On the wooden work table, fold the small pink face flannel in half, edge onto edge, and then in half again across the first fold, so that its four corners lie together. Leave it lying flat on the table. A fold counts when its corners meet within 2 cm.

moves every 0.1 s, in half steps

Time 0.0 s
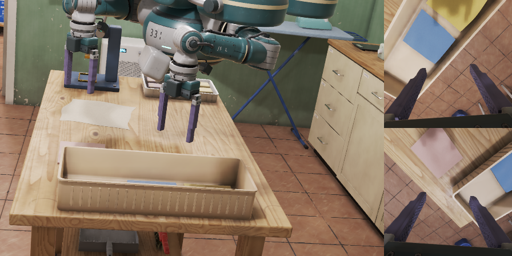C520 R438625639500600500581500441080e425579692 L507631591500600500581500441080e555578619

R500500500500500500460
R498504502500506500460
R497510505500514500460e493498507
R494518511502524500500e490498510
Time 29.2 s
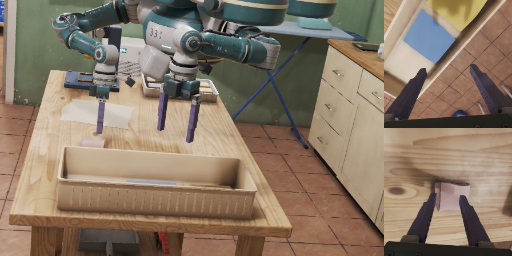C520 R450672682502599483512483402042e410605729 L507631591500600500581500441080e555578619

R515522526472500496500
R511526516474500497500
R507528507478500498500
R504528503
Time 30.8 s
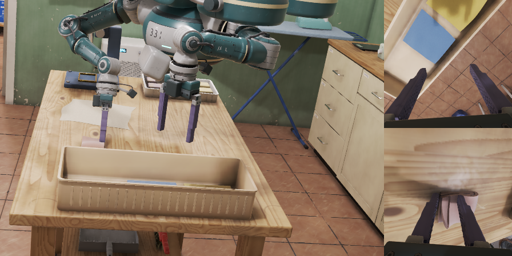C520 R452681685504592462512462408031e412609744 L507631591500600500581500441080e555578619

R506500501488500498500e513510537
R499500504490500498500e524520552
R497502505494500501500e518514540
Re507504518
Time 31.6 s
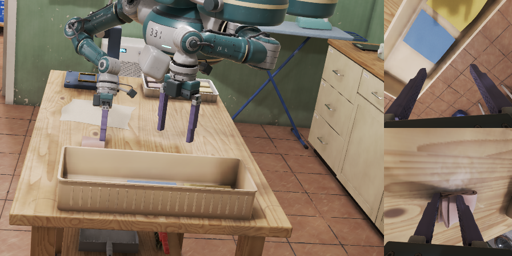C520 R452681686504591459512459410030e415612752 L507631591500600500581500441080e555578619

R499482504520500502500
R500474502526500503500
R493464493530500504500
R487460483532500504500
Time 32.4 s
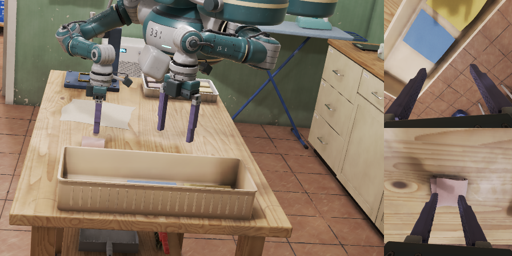C520 R447670679500600496513496401036e414612726 L507631591500600500581500441080e555578619

R490502488
hold
hold
hold
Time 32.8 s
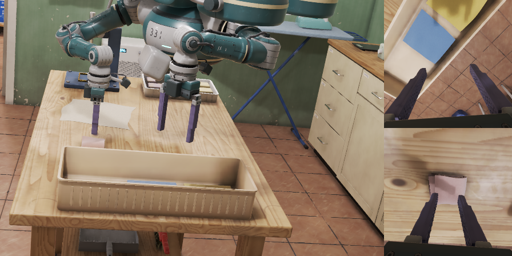C520 R446670678500600500513500401036e415612723 L507631591500600500581500441080e555578619

R496514497
R495530497
R496540499
R499542504
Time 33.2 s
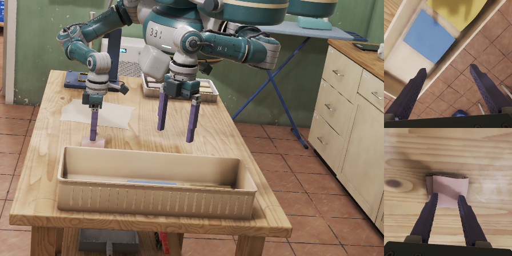C520 R445677677500600500513500401036e416613724 L507631591500600500581500441080e555578619

R500536502
R500528500
R500516500
hold
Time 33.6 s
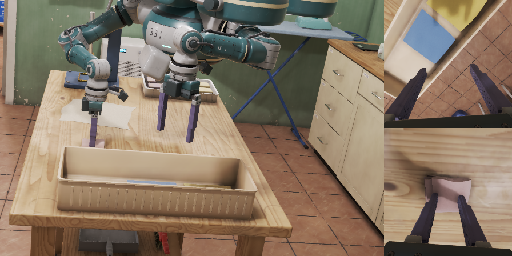C520 R445681678500600500513500401036e417615725 L507631591500600500581500441080e555578619

hold
R500496500
R500486500
R500474500
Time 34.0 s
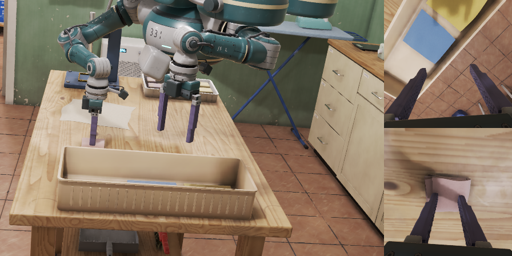C520 R445679678500600500513500401036e416615725 L507631591500600500581500441080e555578619

R500458500
R500440500
R502428502500500500519
R503424505
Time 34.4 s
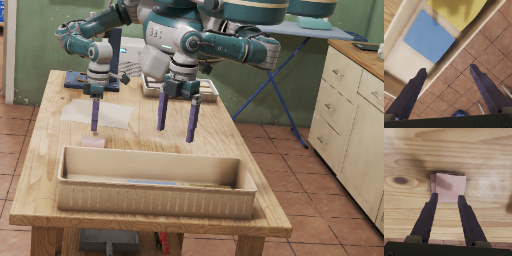C520 R445668678500600499513499401036e414610724 L507631591500600500581500441080e555578619

R503428505
R504444503502500500500e487464483
R502462502e489468485
R502480502
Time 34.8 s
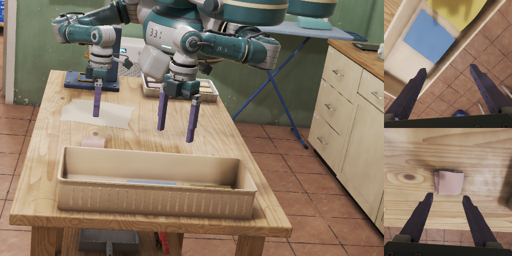C520 R446655678499600500513500401055e411604721 L507631591500600500581500441080e555578619

hold
hold
hold
hold
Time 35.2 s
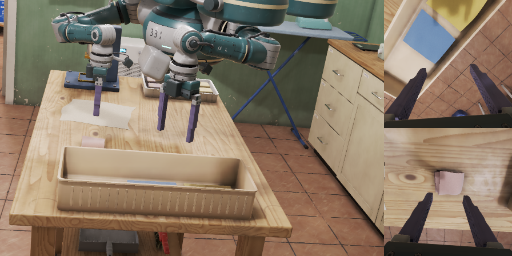C520 R446655679500600500512500401055e411603721 L507631591500600500581500441080e555578619

hold
hold
hold
hold
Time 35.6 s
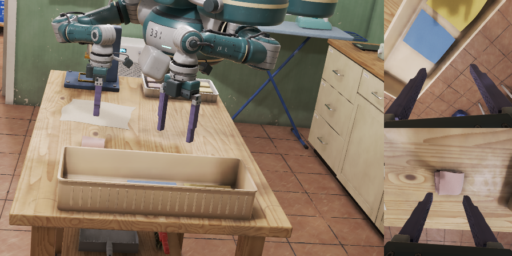C520 R446655679500600500513500401055e411603721 L507631591500600500581500441080e555578619

hold
hold
hold
hold
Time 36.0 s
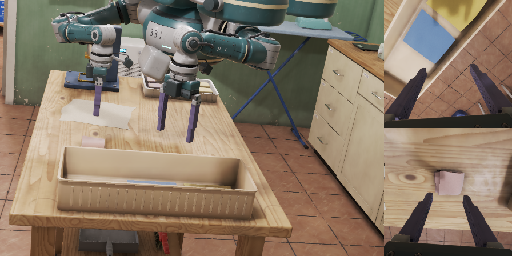C520 R446655679500600500513500401055e411603721 L507631591500600500581500441080e555578619

hold
hold
hold
hold
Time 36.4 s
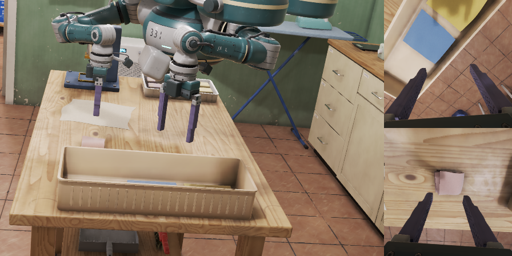C520 R446655679500600500513500401055e411603721 L507631591500600500581500441080e555578619

done
